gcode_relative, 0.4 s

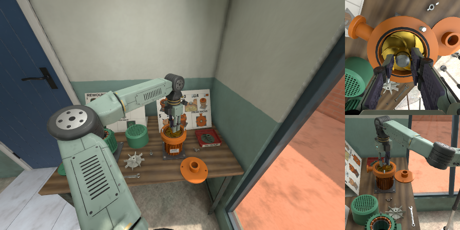R 725 -111 192, 0 0 -100, -89 -45 0, 32. Base. Camera 243 -16 599, 82 -15 -56, -18 -98 0

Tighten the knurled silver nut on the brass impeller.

G91 G1 X0.0 Y0.0 Z0.0 A0.0 B0.0 C0.4 S26.6
